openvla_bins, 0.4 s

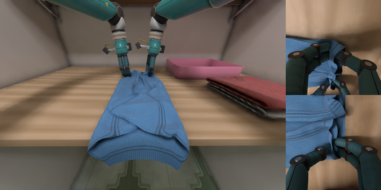R 33 -106 485, -14 87 47, 1 -47 88, 2, tips 0 -9 142, 12 11 144, -12 10 144. L -75 -105 484, 14 88 46, -1 -46 89, 3, tips 0 8 141, 12 -12 144, -12 -12 144. Base. Head 2 28. Camera 951, 0 -88 -47

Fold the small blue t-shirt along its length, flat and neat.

129 129 126 128 128 128 0 128 131 127 128 125 128 128 125 128 129 129 126 128 128 128 0 128 126 128 128 131 128 128 131 128 128 128 128 128 128
